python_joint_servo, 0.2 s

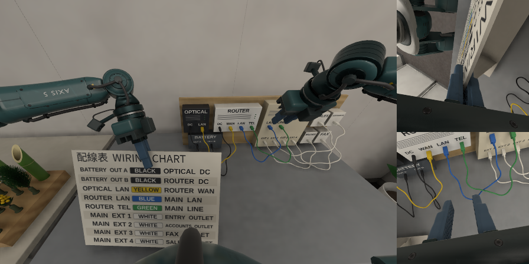R joints 118 69 -98 120 -97 81 -128, 469 -289 1105, 52 0 -85, 0 -100 0, 30. L joints 104 42 -96 103 -47 91 -29, 359 119 1049, -46 -27 -85, 89 -6 -46, 3. Torso joints 385. Base. Camera 116 -4 1328, 80 -4 -60, -5 -100 0
right.servo_j([2.063, 1.204, -1.707, 2.101, -1.686, 1.412, -2.234])
right.gripper.move(0.030)
left.servo_j([1.812, 0.738, -1.676, 1.789, -0.826, 1.588, -0.514])
left.gripper.move(0.003)
torso.move(0.385)
base.move(0.000, 0.000, 0.000)

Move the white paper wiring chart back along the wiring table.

right.servo_j([2.063, 1.206, -1.707, 2.103, -1.686, 1.412, -2.234])
left.servo_j([1.813, 0.737, -1.676, 1.787, -0.822, 1.591, -0.512])
left.gripper.move(0.000)
base.move(0.002, -0.023, 0.000)
